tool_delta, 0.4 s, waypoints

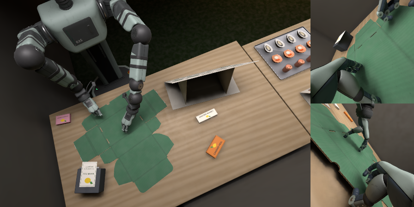R -388 929 310, 12 98 -17, 59 -21 -78, 24, tips 15 14 91, 13 64 92, 5 37 62, -8 34 55. L -212 938 246, -1 100 -3, 54 3 84, 81, tips 13 8 103, 18 -88 105, 3 -90 106, -11 -90 102. Base. Camera 1732, -6 93 36, 100 6 0

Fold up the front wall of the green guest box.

R501506494500500500484t502507498m500500501r500500499 L502504510497501501489t499499500i500498500m502508501r500500500 B500500500
